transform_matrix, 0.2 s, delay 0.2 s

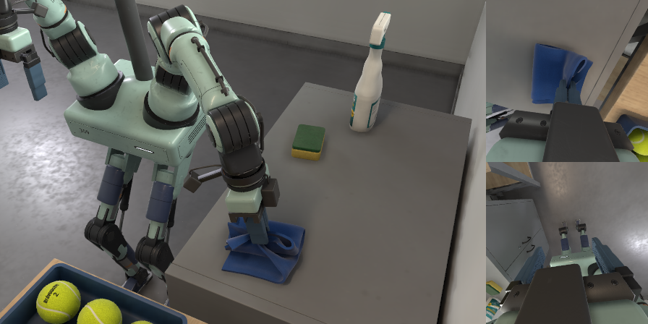R 296 23 1095, 0 0 -100, 0 -100 0, 94. L 344 576 964, -5 20 -98, 98 19 -1, 6. Camera 872 791 1581, -71 -33 -63, -43 91 0
right matrix: 1.000 0.001 0.001 0.296 0.001 -1.000 0.000 0.023 0.001 0.000 -1.000 1.095; gripper: 0.094
left matrix: -0.183 0.982 -0.048 0.344 0.962 0.189 0.199 0.576 0.204 -0.010 -0.979 0.964; gripper: 0.006

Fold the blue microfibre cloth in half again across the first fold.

left matrix: -0.185 0.982 -0.042 0.357 0.961 0.189 0.202 0.578 0.207 -0.003 -0.978 0.958; gripper: 0.000
